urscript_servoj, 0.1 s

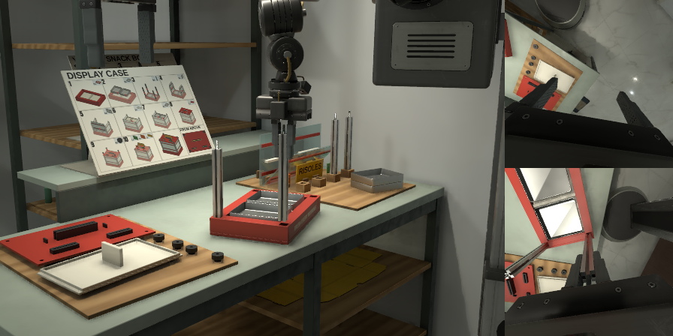R joints 96 3 -113 123 -68 -7 116, 361 -57 209, 0 0 -100, -100 -2 0, 18. L joints -29 132 28 118 -64 28 145, 432 421 427, 0 0 -100, 0 100 0, 110. Torso joints 914. Base. Camera -50 1121 454, 37 -90 -22, -92 -38 0
servoj([1.6669, 0.0565, -1.9640, 2.1408, -1.1945, -0.1232, 2.0193]) # right
rq_move(214) # right
servoj([-0.5023, 2.3118, 0.4860, 2.0598, -1.1184, 0.4826, 2.5377]) # left
rq_move(0) # left
set_torso([0.914])
set_base([0.000, 0.000, 0.0000])

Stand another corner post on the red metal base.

servoj([1.6599, 0.0562, -1.9681, 2.1408, -1.1936, -0.1316, 2.0187]) # right
rq_move(252) # right
servoj([-0.5018, 2.3119, 0.4864, 2.0611, -1.1186, 0.4825, 2.5389]) # left
